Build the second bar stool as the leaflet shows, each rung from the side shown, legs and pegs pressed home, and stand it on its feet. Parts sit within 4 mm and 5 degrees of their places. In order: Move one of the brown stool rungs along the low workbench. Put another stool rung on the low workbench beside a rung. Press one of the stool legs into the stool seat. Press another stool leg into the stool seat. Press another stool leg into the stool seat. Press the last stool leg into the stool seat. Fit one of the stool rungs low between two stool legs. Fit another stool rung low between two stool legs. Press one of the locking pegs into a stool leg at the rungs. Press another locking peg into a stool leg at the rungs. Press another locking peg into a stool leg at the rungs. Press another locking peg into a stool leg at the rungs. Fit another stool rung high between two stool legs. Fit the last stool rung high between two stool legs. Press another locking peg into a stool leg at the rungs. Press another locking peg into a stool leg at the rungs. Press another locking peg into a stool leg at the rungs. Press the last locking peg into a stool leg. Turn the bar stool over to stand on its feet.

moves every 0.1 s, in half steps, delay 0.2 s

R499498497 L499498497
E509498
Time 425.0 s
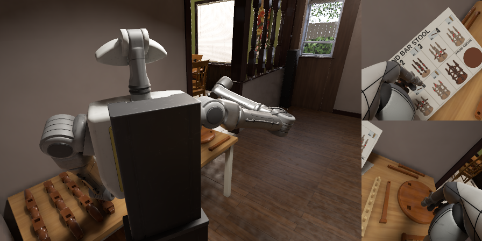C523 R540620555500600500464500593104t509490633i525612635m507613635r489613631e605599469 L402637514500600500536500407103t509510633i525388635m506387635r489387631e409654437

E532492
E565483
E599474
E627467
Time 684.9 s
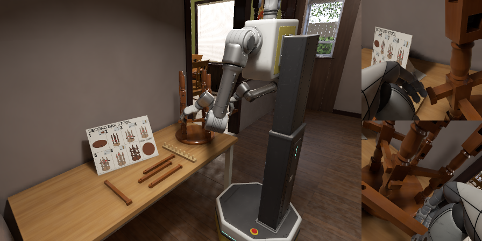C523 R583649631500600500425500566014t516533633i525564635m506564635r489563631e687589638 L507645603497591542600500506044t514479634i525419635m507419635r489419632e539606495

Rt493528490 L498498510
Rt493528490 L500498511
Rt493528490 L500496511
Rt493528489 L501496510
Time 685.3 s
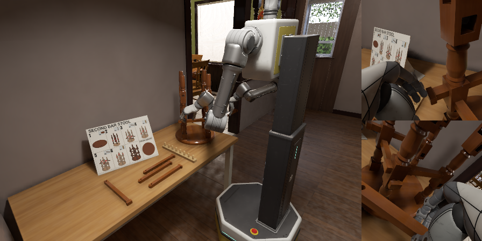C523 R583649631500600500425500566014t516533634i526563635m506564635r489563631e687589638 L507645605497591542600500506044t514479634i525419635m507419635r489419632e539606498

Rt493528489 L500498508
Rt493528489 L500500508
Rt493528490 L500500508
Rt493527490 L501498510
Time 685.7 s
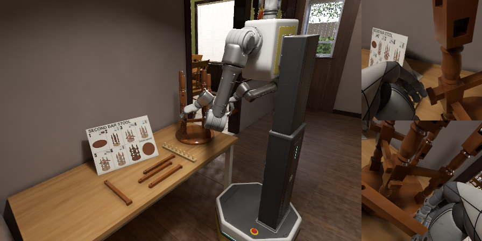C523 R583649631500600500425500566014t516533634i526563635m506564635r489563631e687589638 L507645608497591542600500506044t514479634i525419635m507419635r489419632e539606500

Rt493527490 L500498511
Rt493528490 L500498511
Rt493528490 L500498511
Rt493528490 L500500511
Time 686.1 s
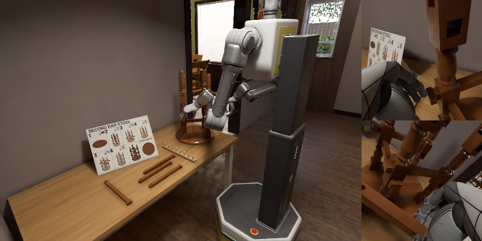C523 R583649631500600500425500566014t516533634i526563635m506564635r489563631e687589638 L507645610497591542600500506044t514479634i525419635m507419635r489419632e539606502

Rt493528489 L500500511
Rt493528489 L500498508e491498511
Rt493528489 L500498497
Rt493528489 Li501500500
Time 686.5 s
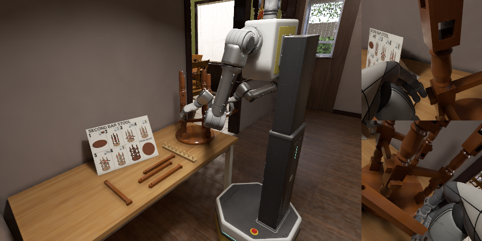C523 R583649631500600500425500566014t516533634i526563635m506564635r489563631e687589638 L507645612497591542600500506043t514479634i524419635m507419635r489419632e538606505

Rt492527490
Rt492527490 L501498499
Rt492527490
Rt492528489
R501498499t492528489 L500498497
R505500509500504500500t492527490 L503500489
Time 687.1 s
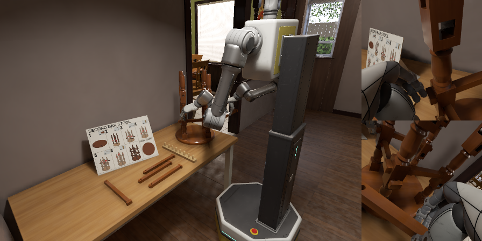C523 R583649631500600500425500566014t516533634i526563635m506564635r489563631e687589638 L507645612497591542600500506044t514479634i525419635m507419635r489419632e538606504

R512502521500508500500t492527490m500493497 L503500477
R520504539500514500500t492527490 L504500460
R524504551500520500500t492528490 L502500448
R529506559500524500500t492528489e517486506 L504500438
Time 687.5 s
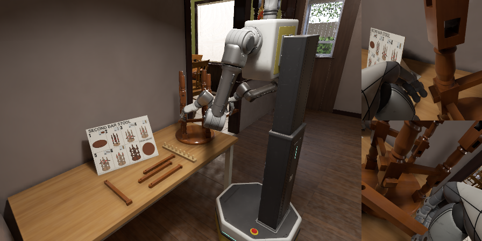C523 R585650635500600500428500570014t516533634i526563635m507564635r489563631e689587638 L507645608497591542600500506044t514479634i525419635m507419635r489419632e539606500

R533506563501526499500t492528489e517486506 L504504432
R534504567501528499500t493528489e515486505 L504508429
R533502569501528499500t493528489e514488503 L504512429
R527504566500528500500t493528490e507492504 L504518432497500500500
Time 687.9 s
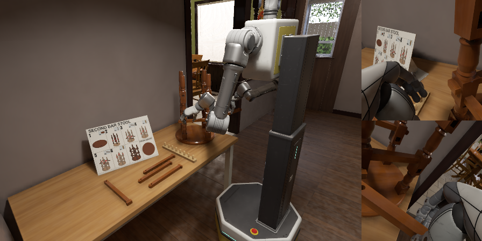C523 R591651649500600499442500582014t516533634i526563635m507564635r489563631e693584639 L508646595497591542600500506044t514479634i525419635m507419635r489419632e540605487

R521506563500528500500t493527490e500500503 L503526434
R513508557501528499500t493527490e489508503 L500532436496500499500
R503508552501528499500t493528489 L498536441496500499500
R491508548501528499500t493528489 L498536443494500500500
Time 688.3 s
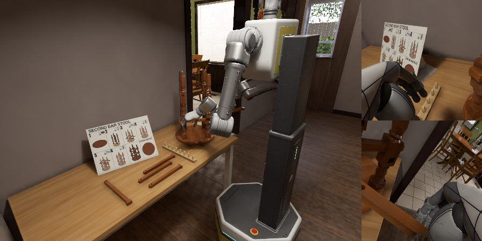C523 R596653663500600499462501593014t516533634i526563635m507564635r489563631e693584640 L508652580498592540600500506044t514479634i525419635m507419635r489419632e542602474

R482508542501528499500t493528489 L501536443
R479506539501528499500t493528490 L501536443497500500500
R478506538500528500500t493528490 L500538442496500499500
R471502531500522500500t493528490 L498534449494500500500
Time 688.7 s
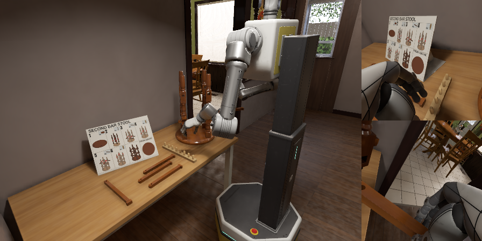C523 R593655672500600499479501598014t516533634i526563635m507564635r489563631e686588639 L508659570498593537600500506044t514479634i525419635m507419635r489419632e544599465

R467500521501514499500t493528489e452514508 L501530458
R466498511501508499500t493528489 L501522466
R467498501t493528489 L502518473497500500500e499492487
R480496497t493528489 Le496496496
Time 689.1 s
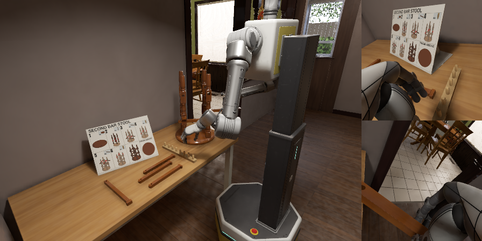C523 R587656677501600498491502600014t516533634i526563635m507564635r489563631e676592640 L508665560498594535600500506044t514479634i525419635m507419635r489419632e546597460

Rt493528490 L501502496
R500498500t493528490
Rt493528490
Rt493528489
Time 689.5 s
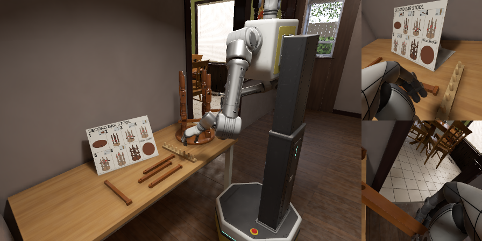C523 R584656677501600499491502600014t516533634i526563635m507564635r489563631e673593640 L508667559498594534600500506044t514479634i525419635m507419635r489419632e546596459

R499500499t493528489
R494502497t493528489
R493504498t493528489
R493502498t493528489
R494500497t493528489
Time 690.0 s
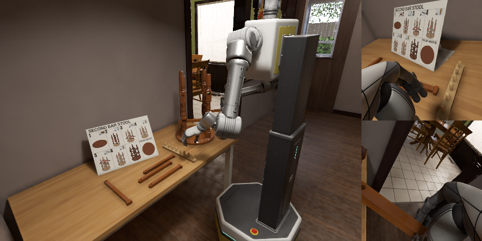C523 R583657677501600499491501600014t516533634i526563635m507564635r489563631e672593640 L508667559498594534600500506044t514479634i525419635m507419635r489419632e546596459

R493498496t493528489
R492498497t493528489
R490500498t493528489
R490500498t493528489
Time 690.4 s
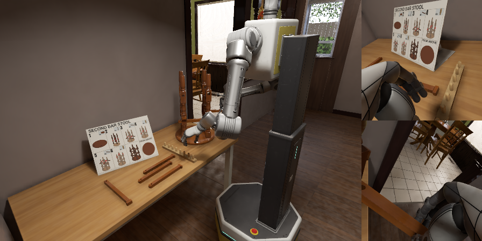C523 R582657676501600499491501600014t516533634i526563635m507564635r489563631e671594640 L508667559498594534600500506044t514479634i525419635m507419635r489419632e546596459

R490498498t493528489
R489496497t493527489
R489498497t493527489i497485494
R489498497t493527489
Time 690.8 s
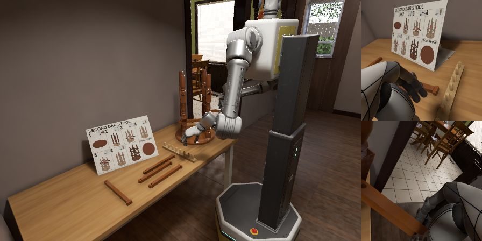C523 R579657676500600499491502600014t516533634i526563635m507564635r489563631e668594640 L508667559498594534600500506044t514479634i525419635m507419635r489419632e546596459

R489498497t493527490
R490498498t493527490
R490498498t493527490
R490498498t493528490
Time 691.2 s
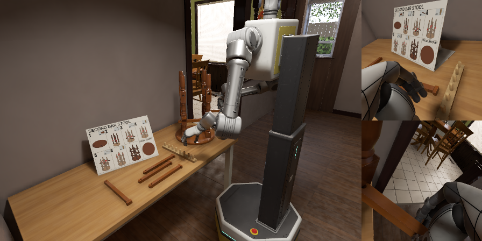C523 R577657676501600499491501600014t516533634i525563635m507564635r489563631e666595640 L508667559498594534600500506044t514479634i525419635m507419635r489419632e546596459

R489498497t493528490
R489498497t493528490
R489498497t493528489
R489500497t493528489
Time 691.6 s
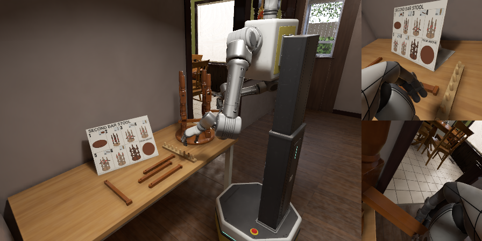C523 R574657676501600499492501600014t516533634i525563635m507564635r489563631e664595640 L508667559498594534600500506044t514479634i525419635m507419635r489419632e546596459

R489500497t493528489
R489498497t493528489
R487496498t493528489
R487496498t493528489
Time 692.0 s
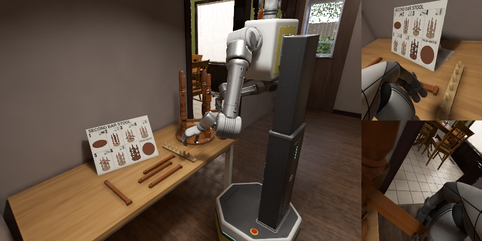C523 R572657676501600499492501600014t516533634i525563635m507564635r489563631e661596640 L508667559498594534600500506044t514479634i525419635m507419635r489419632e546596459

R489498497t493528489e487498507
R489498497t493528489
R489498497t493527489
R504498499t493527489
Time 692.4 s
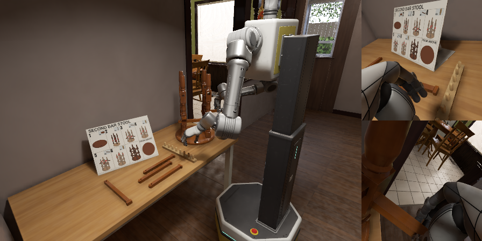C523 R570657676501600499492501600014t516533634i525563635m507564635r489563631e659596641 L508667559498594534600500506044t514479634i525419635m507419635r489419632e546596459

Rt493527489
Rt493527489
Rt493527489
Rt493527490
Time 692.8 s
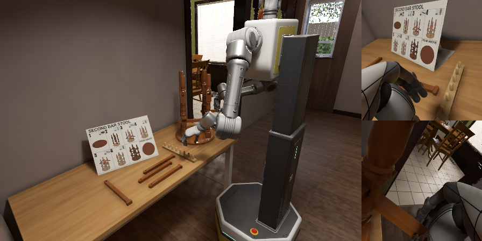C523 R569657676500600499491501600014t516533634i525563635m507564635r489563631e659596640 L508667559498594534600500506044t514479634i525419635m507419635r489419632e546596459

Rt493527490
Rt493527490
R501500501t493527489m499492496
R497500503t493527489
R491498503t493528490
R487496501t493528490i497486495m500493497r501496499
R486496500t493528490
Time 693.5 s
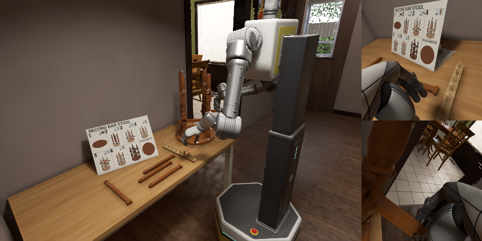C523 R568657676501600499491501600014t516533634i525563635m506563635r489563631e658596641 L508667559498594534600500506044t514479634i525419635m507419635r489419632e546596459

R487498498t493528489
R487498498t493528490
R490498498t493528490
R490498498t493528490
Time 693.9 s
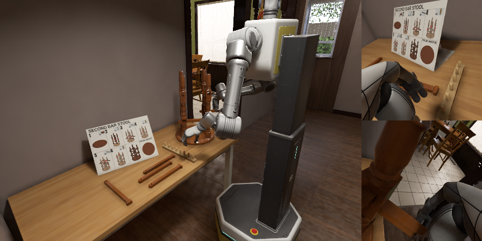C523 R565657676500600499491501600014t516532634i524563635m507563635r490563631e656596641 L508667559498594534600500506044t514479634i525419635m507419635r489419632e546596459

R490500498500502500500t493528490
R489498500t493528489
R487498498t493529489
R487498498t493529489i499487495
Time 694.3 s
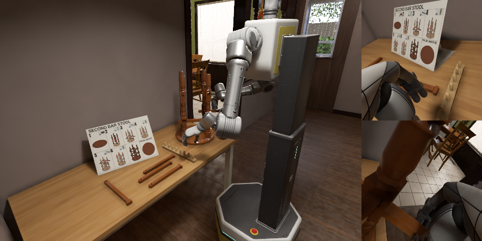C523 R564657676501600499492502600014t516532634i524563635m507563635r490563631e653596640 L508667559498594534600500506044t514479634i525419635m507419635r489419632e546596459

R487498498t493529489
R487498498t493529489
R490498498t493529489
R490498498t493529489
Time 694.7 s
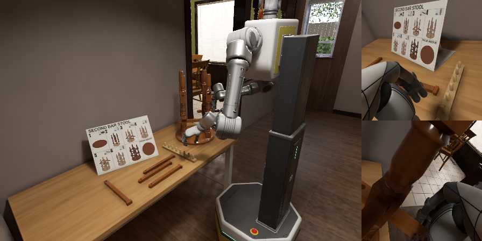C523 R561657676501600499492501600014t516532634i525563635m507563635r490563631e650597640 L508667559498594534600500506044t514479634i525419635m507419635r489419632e546596459

R489498497t493529489
R489498497t493529489
R490498498t493529489
R490498498t493529489
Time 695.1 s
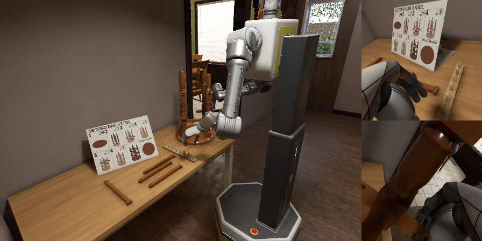C523 R558657676501600499492502600014t516532634i525563635m507563635r490563631e648597640 L508667559498594534600500506044t514479634i525419635m507419635r489419632e546596459

Rt493529489
Rt493529489
Rt493529489
Rt493529489
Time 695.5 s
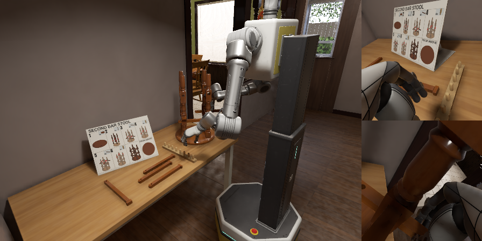C523 R557657675500600499492501600015t515532634i525563635m507563635r490563631e647597640 L508667559498594534600500506044t514479634i525419635m507419635r489419632e546596459

Rt496520494i499491497m500495498r500497499
Rt498506498i500497499m500499499r500499500
Rt500499500i500501500m500501500r500501500
hold
Ri500501500m500501500r500501500
Rt500500499i500501500m500501500r500501500
Rt500497500i500503500m500503500r500504500
Rt499494500i500509500m500508500r500510500
Rt499491500i500512500m500512500
Rt499491500i500513500m500513500r499510500
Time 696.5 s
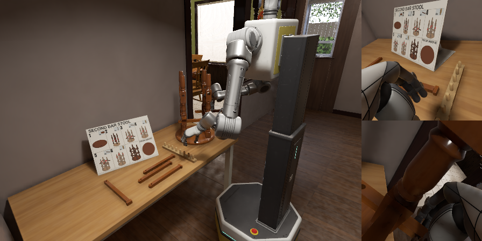C523 R557657675501600499492502600024t515528634i525568635m507568635r490568631e647597640 L508667559498594534600500506044t514479634i525419635m507419635r489419632e546596459

Rt499495500r499509500
Rt500499500
hold
hold
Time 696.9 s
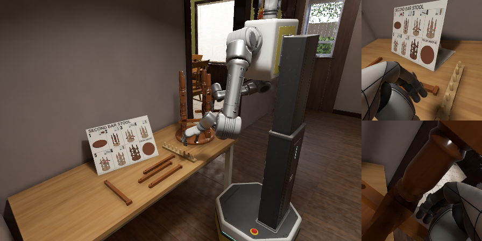C523 R557657675501600499492502600045t514520634i525581635m507580635r489580631e647597640 L508667559498594534600500506044t514479634i525419635m507419635r489419632e546596459

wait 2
R506498500
R520498500501500501500
R540500501
R561500500500500503500e561496503
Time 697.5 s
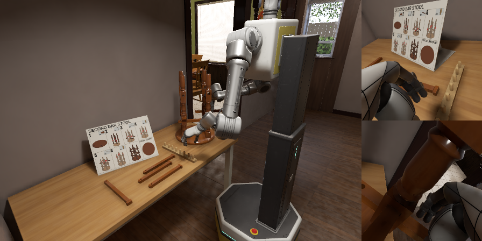C523 R559657676500600499492501600044t514521634i525581635m507581635r489581631e648597640 L508667559498594534600500506044t514479634i525419635m507419635r489419632e546596459

R578502497500502503500e576492501
R590502502501502504500
R599502505501502504500
R605502505501502504500
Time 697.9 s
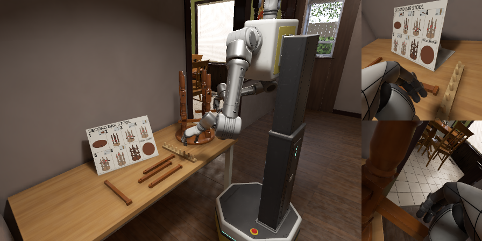C523 R573657676498600499493500600044t514521634i525581635m507581635r489581631e663596639 L508667559498594534600500506044t514479634i525419635m507419635r489419632e546596459

R599502499501502504500
R577502484e572480486
R546502470
R522502465500500500500
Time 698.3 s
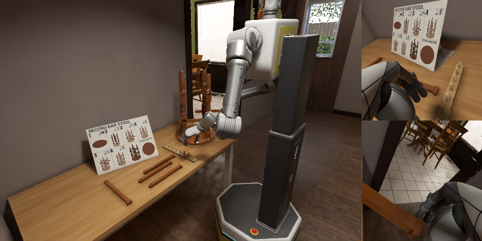C523 R593657674495600500494499600044t514521634i525581635m507581635r489581631e682592636 L508667559498594534600500506044t514479634i525419635m507419635r489419632e546596459

R509502466
hold
R502500493
hold
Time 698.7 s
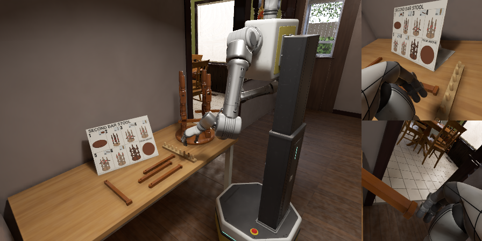C523 R595658669495600500494499600044t514521634i525581635m507581635r489581631e686592633 L508667559498594534600500506044t514479634i525419635m507419635r489419632e546596459

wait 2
R500502500
R497506500499500501500
R494504500
R492500500499500504500
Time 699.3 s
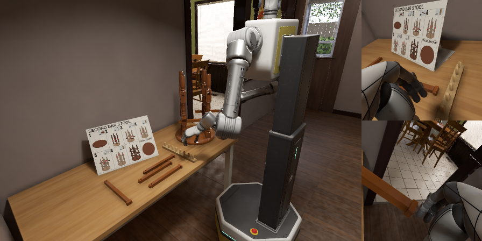C523 R595659669495600500494500600044t514521634i525581635m507581635r489581631e685592633 L508667559498594534600500506044t514479634i525419635m507419635r489419632e546596459

R490498498
R490498498500500506500
R489496497500500508500
R490496496500500508500
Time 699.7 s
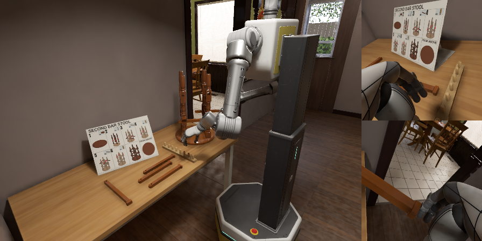C523 R593659670493600499494500600044t514521634i525581635m507581635r489581631e685593633 L508667559498594534600500506044t514479634i525419635m507419635r489419632e546596459

R490496496500500508500
R492498497500500508500
R492498497500500508500
R492498497500500508500
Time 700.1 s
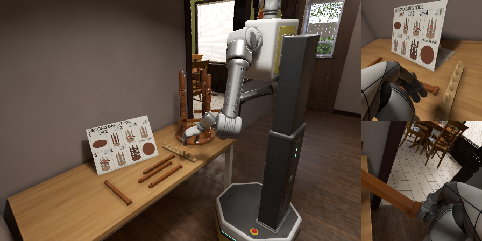C523 R590659669486599499494500600044t514521634i525581635m507581635r489581631e685593632 L508667559498594534600500506044t514479634i525419635m507419635r489419632e546596459

R489498497498500510500
R489498497498500510500e501500501
R490498498500500508500e501500501
R490498498501500510500e500500497
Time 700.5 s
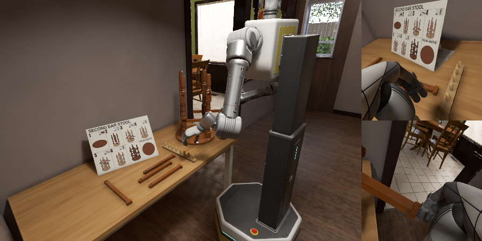C523 R588659669480598498494501600044t514521634i525581635m507581635r489581631e685593631 L508667559498594534600500506044t514479634i525419635m507419635r489419632e546596459

R492498497501500510500
R490498496500500508500
R490498496500500508500
R489498497500500508500
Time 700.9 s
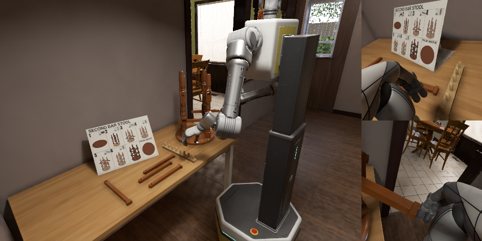C523 R585658668474596498494500600044t514521634i525581635m507581635r489581631e686593630 L508667559498594534600500506044t514479634i525419635m507419635r489419632e546596459

R490498498500500508500
R490498498498500510500
R492500497498500510500
R492500497500500508500i500499500
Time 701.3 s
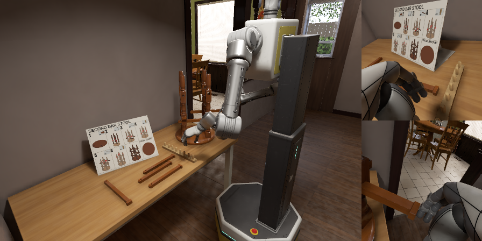C523 R583658668469595498494500600044t514521634i525581635m507581635r489581631e686594629 L508667559498594534600500506044t514479634i525419635m507419635r489419632e546596459

R492498497500500508500
R489496497500500508500
R487498498500500508500
R487498498501500510500
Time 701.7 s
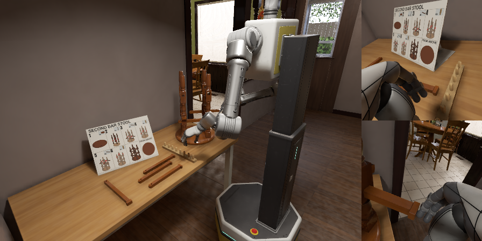C523 R581658668463593497495501600044t514521634i524581635m507581635r489581631e686595627 L508667559498594534600500506044t514479634i525419635m507419635r489419632e546596459

R492496497
R500490497
R504488499
R503488500499500501500
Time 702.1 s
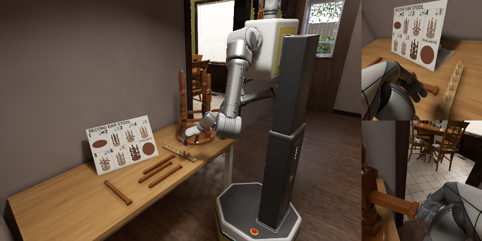C523 R578658668458591498495500600044t514521634i525581635m507581635r489581631e686595626 L508667559498594534600500506044t514479634i525419635m507419635r489419632e546596459

R503488500
R503488500
R501490499
Re501496507
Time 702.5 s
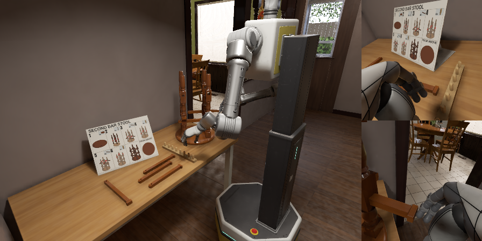C523 R579655668458591497495501600044t514521634i525580635m507581635r489581631e687595626 L508667559498594534600500506044t514479634i525419635m507419635r489419632e546596459

hold
hold
hold
R500496500
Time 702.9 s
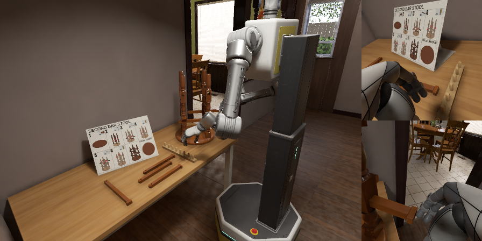C523 R579655668458591497495501600044t514521634i525580635m507581635r489581631e687594627 L508667559498594534600500506044t514479634i525419635m507419635r489419632e546596459

R499494499
R496494499
R493496498
R490498501
R490498501
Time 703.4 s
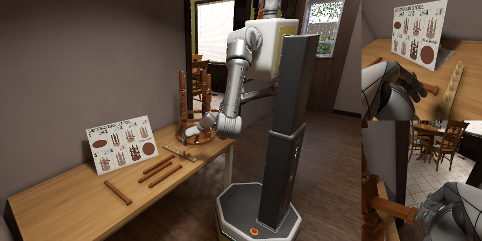C523 R578654668458591497495501600044t514521634i525580635m507581635r489581631e686594628 L508667559498594534600500506044t514479634i525419635m507419635r489419632e546596459

R490498498
R490498496
R489498497
R490498498
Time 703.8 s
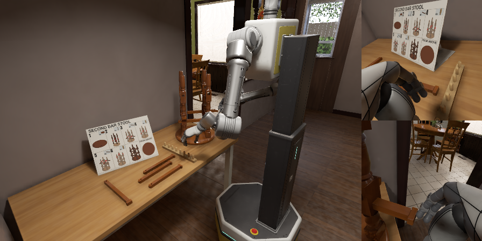C523 R576654668458591497495501600044t514521634i525580635m507581635r489581631e684595628 L508667559498594534600500506044t514479634i525419635m507419635r489419632e546596459

R490498498
R489498500
R487498498
R487498498
